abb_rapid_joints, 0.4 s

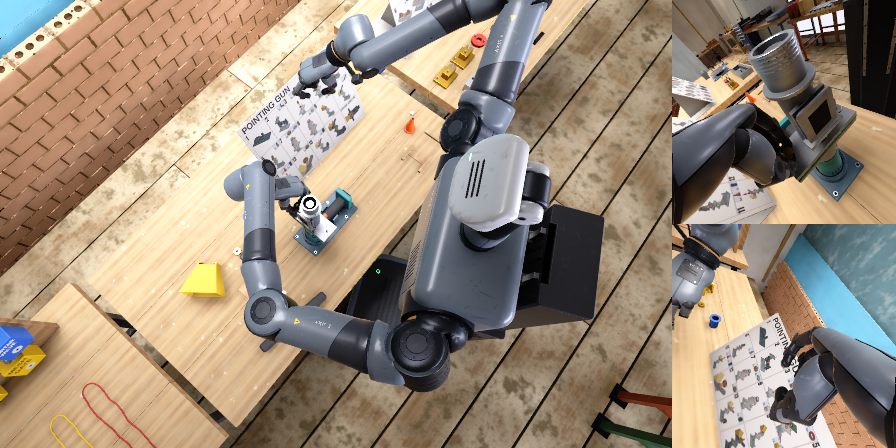R joints 40 121 -60 135 89 -23 17, 471 -370 334, 0 0 -100, 94 34 0, 16, tips 17 24 108, 26 68 109, 6 44 75, -13 40 66. L joints 71 18 -76 74 112 -75 -70, 450 -97 182, -12 11 -99, 69 73 0, 16, tips 17 -31 123, 25 -65 124, 6 -62 124, -13 -40 59. Torso joints 749. Base. Camera 229 252 1302, 8 -28 -96, -96 -28 0
T_ROB_R: MoveAbsJ [39.7,121.3,-60.0,134.5,88.5,-23.1,17.3], vmax, fine, tool0;
T_ROB_R: g_MoveTo 15.7;
T_ROB_R: Set_thumb [17.2,23.6,108.0];
T_ROB_R: Set_index [25.9,68.0,109.1];
T_ROB_R: Set_middle [5.6,43.6,74.7];
T_ROB_R: Set_ring [-13.1,40.4,66.4];
T_ROB_L: MoveAbsJ [70.6,18.4,-76.3,73.7,112.3,-74.6,-70.1], vmax, fine, tool0;
T_ROB_L: g_MoveTo 15.9;
T_ROB_L: Set_thumb [17.1,-31.0,123.2];
T_ROB_L: Set_index [25.1,-64.6,124.5];
T_ROB_L: Set_middle [5.6,-62.3,124.1];
T_ROB_L: Set_ring [-13.3,-40.4,58.6];
Set_torso [749.2];
Set_base [0.0,0.0,0.0];

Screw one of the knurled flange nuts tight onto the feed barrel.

T_ROB_R: MoveAbsJ [39.7,121.3,-59.8,134.7,88.3,-23.2,17.7], vmax, fine, tool0;
T_ROB_R: g_MoveTo 15.5;
T_ROB_R: Set_thumb [17.2,23.3,108.1];
T_ROB_R: Set_index [26.1,67.7,109.3];
T_ROB_R: Set_middle [5.6,43.6,74.8];
T_ROB_R: Set_ring [-13.3,40.0,65.9];
T_ROB_L: MoveAbsJ [73.2,10.4,-76.4,63.3,112.5,-86.8,-85.8], vmax, fine, tool0;
T_ROB_L: g_MoveTo 16.1;
T_ROB_L: Set_thumb [17.1,-30.9,123.4];
T_ROB_L: Set_index [25.1,-65.5,124.3];
T_ROB_L: Set_middle [5.6,-63.3,124.8];
T_ROB_L: Set_ring [-13.3,-40.6,59.1];
Set_base [-0.1,0.0,0.0];
